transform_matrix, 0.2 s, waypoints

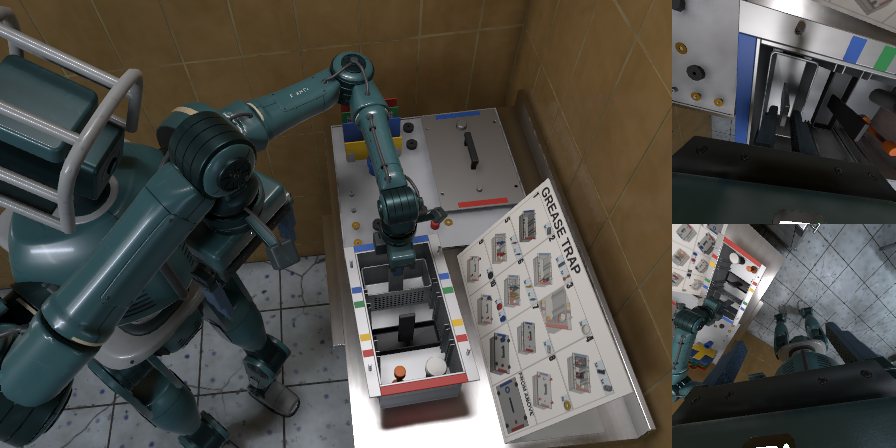R 351 29 562, 0 0 -100, 0 -100 0, 110. L 367 336 136, 0 0 -100, 68 -73 0, 19. Base. Camera 657 -166 1144, -37 42 -83, 82 57 -7
right matrix: 1.000 0.000 0.000 0.351 0.000 -1.000 0.001 0.029 0.000 -0.001 -1.000 0.562; gripper: 0.110
left matrix: 0.730 0.683 -0.004 0.367 0.683 -0.730 0.002 0.336 -0.002 -0.004 -1.000 0.136; gripper: 0.019
base: 0.000 0.000 0.000

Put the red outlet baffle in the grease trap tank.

right matrix: 1.000 -0.001 0.000 0.351 -0.001 -1.000 0.001 0.029 0.000 -0.001 -1.000 0.562
left matrix: 0.731 0.683 -0.005 0.356 0.683 -0.731 0.001 0.349 -0.003 -0.004 -1.000 0.166
